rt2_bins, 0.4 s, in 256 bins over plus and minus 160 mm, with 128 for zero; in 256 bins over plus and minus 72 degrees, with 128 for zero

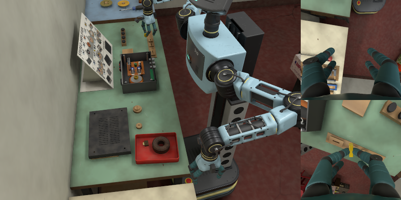R 180 -577 944, 0 0 -100, 26 -97 0, 2, tips 19 -9 130, 19 10 131, -19 26 131, -19 -27 131. L 245 479 1001, 0 0 -100, -100 2 0, 76, tips 19 46 131, 19 -46 131, -19 -46 131, -19 46 132. Base. Camera 561 986 2030, -16 -67 -73, -96 27 -4

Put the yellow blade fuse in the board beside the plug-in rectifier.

0 152 146 129 128 128 213 255 128 128 128 128 128 128 128 128 128 128 128 128 128 128 128 128 128 128 83 128 128 128 128 128 128 128 128 128 128 128 128 128 128 128
